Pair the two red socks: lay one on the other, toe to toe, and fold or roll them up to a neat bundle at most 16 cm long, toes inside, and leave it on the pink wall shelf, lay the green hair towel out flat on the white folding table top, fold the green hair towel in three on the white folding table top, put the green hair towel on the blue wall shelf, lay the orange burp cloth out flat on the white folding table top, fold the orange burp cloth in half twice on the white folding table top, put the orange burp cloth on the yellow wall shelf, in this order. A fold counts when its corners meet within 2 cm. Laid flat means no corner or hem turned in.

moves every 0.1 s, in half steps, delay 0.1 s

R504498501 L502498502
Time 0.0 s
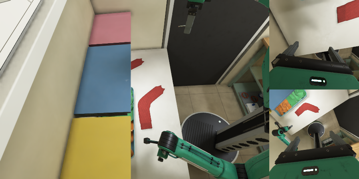C560 R547591374500600500536500593110e590574447 L524717277500600500536500593110e605692244

hold
R503500497498500500500 L502498500
R504502491494502499500
R505502485490502500500
R507502478487504499500
R508504472483504498500
R511504465479506497500e498516502
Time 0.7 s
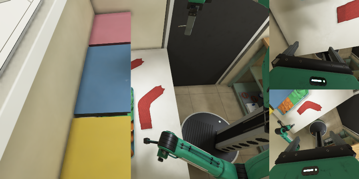C560 R547592371501600494537506593110e589576447 L524717277500600500536500593110e605692244

R511504459474508495500
R514500454470510494500
R515496447466510493500e497528505
R516492443463512490500
R520486440460514486500e497532505
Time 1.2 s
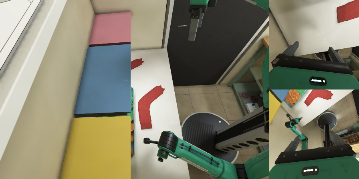C560 R550593360504595470544525586110e589582448 L524717277500600500536500593110e605692243

R523480438457516483500
R525470437454518479500e499540506
R525462437449518474500
R526450441446520471500e501550506
R525440447445520465500
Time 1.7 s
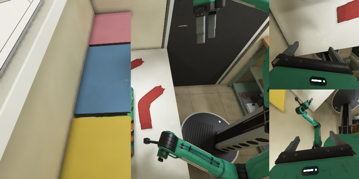C560 R555587344512576436562545564110e588591449 L524717277500600500536500593110e605691243

R524428454444520459500e503550503
R522418462442520453500
R515408476441520448500
R508402490438518442500e509562504
R501398506437516436500
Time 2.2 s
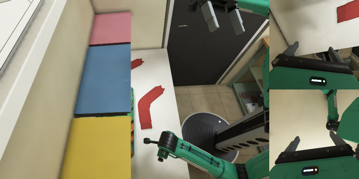C560 R560568333517529406588538528110e589604450 L524717277500600500536500593110e605692243

R491396525435512430500
R481398543434510426500
R468404560433506421500
R458414577431502419500
R447430594430500417500
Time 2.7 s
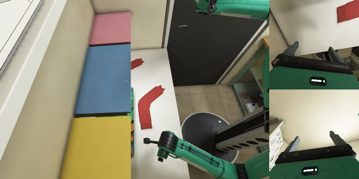C560 R555542340504467406598485510110e592620451 L524717277500600500536500593110e605692244

R438446608428498418500
R431464616427496422500
R431484616429500430500
R433500611435506437500
R439512602445516445500e508554472
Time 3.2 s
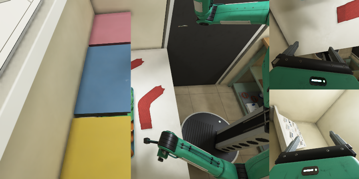C560 R538530367465428441568437538110e598636450 L524717277500600500536500593110e605692244

R448520587457526452500e498548462
R456526569472536459500e487542452
R467530553490544463500e479534443
R473536537508546461500e474528438
R480546523521544458500e471522435
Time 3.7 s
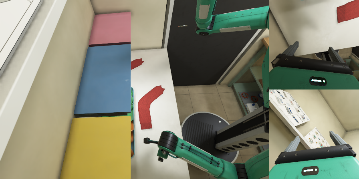C560 R524536388426436478550426546110e598647441 L524717277500600500536500593110e605692244

R484562512531538456500e473520434
R485582505536528449500e480522437
R486606503532516442500e488524445
R489638505522506434500e500530455
R494674511500500424500e515542468
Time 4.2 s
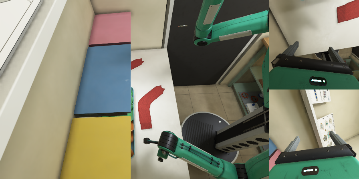C560 R519555391403477491522403511110e593653425 L524717277500600500536500593110e605692244

R502704526465500416500e533550482
R513702538437510418500e547552498
R520672543425522431500e547544508
R524634542426530445500e544534513
R525610539430536454500e540530516
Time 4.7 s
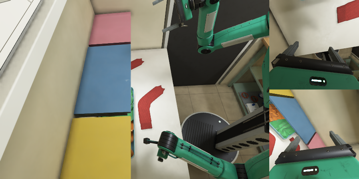C560 R519603397409540489459419543110e602666422 L524717277500600500536500593110e605692244

R527594537434538459500e538524514
R528588535436540461500e538524514
R530580534438542462500e536520515
R532576532443544464500e536520515
R536572531447544465500e536518513
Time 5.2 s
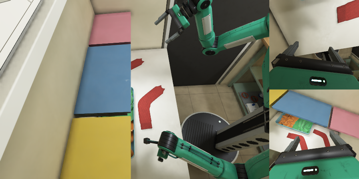C560 R525629407425565486463477590110e612673425 L524717277500600500536500593110e605692244

R537570529451546466500e538518512
R539570528453546465500e537518510
R541568526458546466500e537518508
R543570525462546466500e539516508
R544572525465546465500e541516507
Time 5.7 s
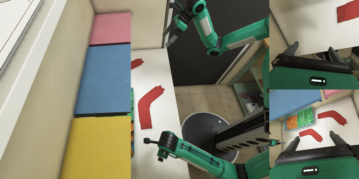C560 R534647415442579482503525597110e622678428 L524717277500600500536500593110e605692244

R547578526469546464500e544518506
R551590528475548462500e550522503
R559602528481548461500e559524499
R563610525489544461500
R564608523498536466500
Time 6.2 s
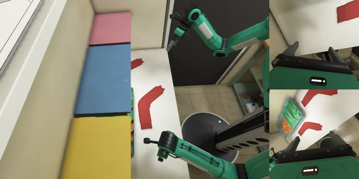C560 R547670422462590481553538576110e636684429 L524717277500600500536500593110e605692244

R562600519504526470500
R559590516506520474500
R554580513507516478500
R552572511510512479500
R549562510508508482500
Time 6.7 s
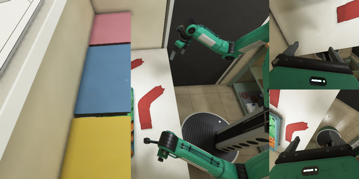C560 R562696427483598490577520560110e651689426 L524717277500600500536500593110e605692244

R544554506509506484500e533510491
R540546505507504486500
R536538504506502489500
R530528504507502492500e519504494
R523522503505502495500
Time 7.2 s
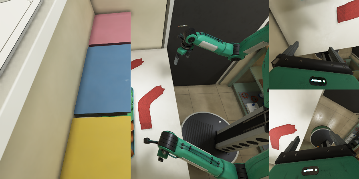C560 R572710429497600497582504557110e660691425 L524717277500600500536500593110e605692244

R515514501503502495500
R508506500
hold
hold
hold
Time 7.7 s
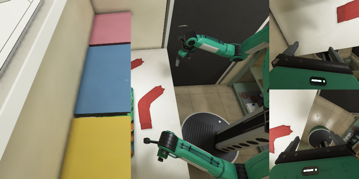C560 R576713429500600500583500556110e662691424 L524717277500600500536500593110e605692244

hold
R504498499
hold
R504498499
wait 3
B502497502
B506490507
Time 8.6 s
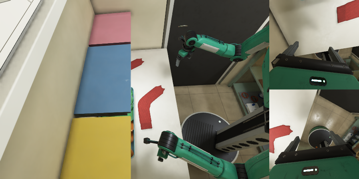C560 R576713429500600500583500556110e663691424 L524717277500600500536500593110e605692244

B511479513
B517469520
R502502510 B523459526
B528452531
B531446535
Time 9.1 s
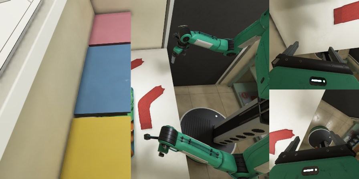C560 R567713440500600500579500561110e655691438 L524717285500600500529500596110e607692255

B533443537
B534441538
B534442538
B533444537
B530448534
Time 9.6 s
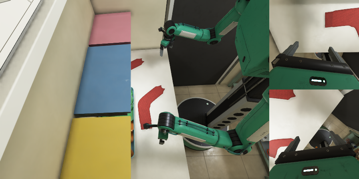C560 R545713460500600500570500571110e634691469 L524717301500600500516500599110e610692281

B526453530
B521461525
B516471519
B510482512
B505492506
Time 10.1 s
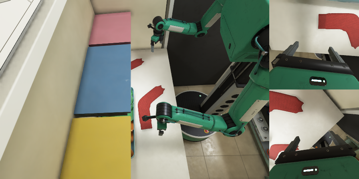C560 R529713472500600500563500578110e615691490 L523717312500600500507500600110e611692301

hold
hold
hold
hold
hold
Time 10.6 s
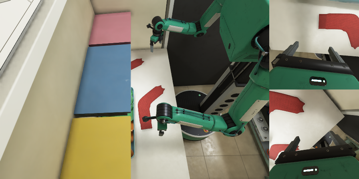C560 R528713471500600500563500578110e613691492 L523717311500600500506500600110e611692303

R502502502 L502502502
R504512499e498514500 L502512500e498514500
R504528499e498530498 L504528499e496530501
R502542500e498542498 L502542500e498542500
R500552500e500544498 L500552500e500544500
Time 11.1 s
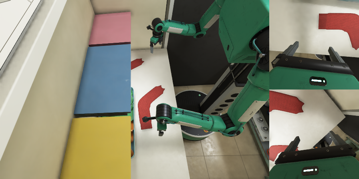C560 R528717472500600500563500578110e613694492 L523721311500600500507500600110e611695303

R500552500e500544500 L502552500e500544500
R502546500e498544500 L504544499e500544500
R502540502e498544500 L504540499e498544500
R502542502e498544498 L502542502e496544501
R502542500e498544498 L502542502e496544501
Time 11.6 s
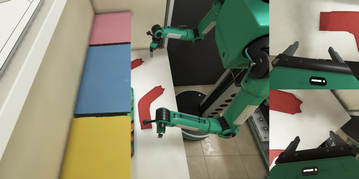C560 R528730472500600500563500578110e613706492 L523734311500600500507500600110e611706303

R502540500e498544500 L500540500e496544501
R502538500e496544501 L502538500e496544501
R502532502e494542501 L502532500e494544499
R502520500e494532499 L502518502e494532499
hold
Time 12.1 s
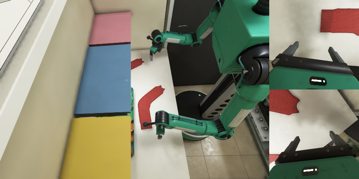C560 R528740472500600500563500578110e613717492 L523744311500600500507500600110e611718303

R502498500
L502500500
hold
hold
R486502501500504500493 L499494531500500502495
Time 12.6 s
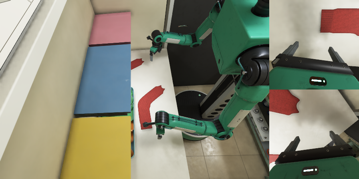C560 R528740472500600500563500578110e613719492 L523744311500600500507500600110e611720303

R470504503500508500486 L494488565501500506490
R462504504500510500500 L492484584499500506500
R462504504500512500493 L492486586499500506495
R464504504500512500500 L490488586501500506500
R466504503500512502493 L490490584501500506495
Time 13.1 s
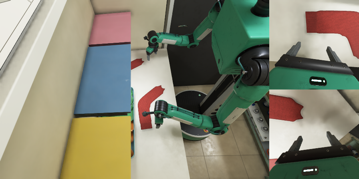C560 R520742472501600500569500573089e607719490 L521742329496600500506500600095e608722310

R467504501500510502500 L488492585501500506500
R467506501500510500494 L489494589501500506495
R468506503500510500500 L485496589502500508500
R470508505500512500493 L483498590502500508495
R472508502500512502500 L484500594501500506500
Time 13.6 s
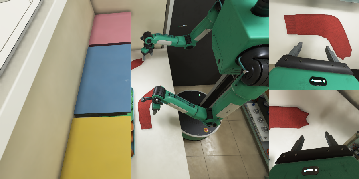C560 R511744473501600500575500566069e599717487 L517740351490600501506500600080e603723323

R472506502500510502493 L483498598499502506495
R474506504500510500500 L481498598500502508500
R474508504500510500493 L479500597502500508495
R476508501500512502500 L478500593502500508500
R478508501500510502500 L475498590502500508495
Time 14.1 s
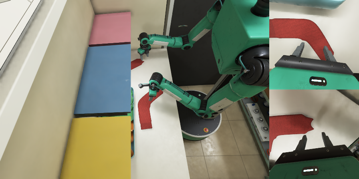C560 R504746474500600500581500558055e593716484 L511741377485599501507500600070e597723337

R478508501500508500500 L471498582502500508500
R478508501500506500496 L467498575502500508495
R478510501500506500500 L462500570502500508500
R480512500 L456500567502498508495
R482512500500504502500 L448502569502498508500e446474533
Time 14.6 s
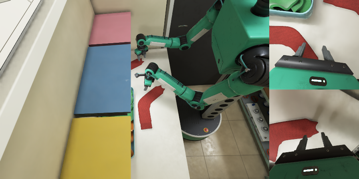C560 R497749474501600500585500552051e588715481 L502741397478598501507500600055e590720350

R483512498500504502496 L440502569502498508495e431468523
R483512498500506500500 L433504560502498508500
R483514498500506500500 L431504550502498508495e436464525
R485514499 L433504538502498508500
R488514501500504502500 L435504521502498508500
